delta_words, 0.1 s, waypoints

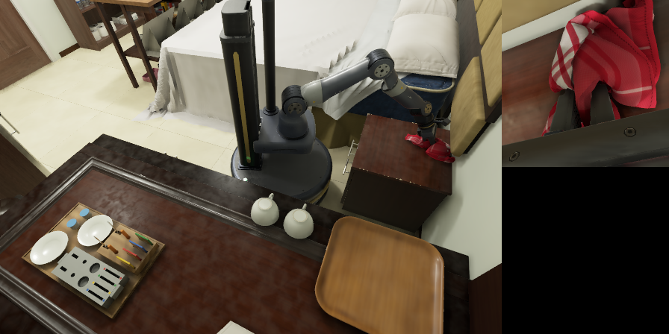R 835 976 930, 51 81 -29, -49 0 -87, 11. Base. Camera 996, -6 75 65, 100 8 0

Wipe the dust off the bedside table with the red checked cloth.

R right 36 down 3 away 76 ccw 2 tipright 1 close 5 B501500500
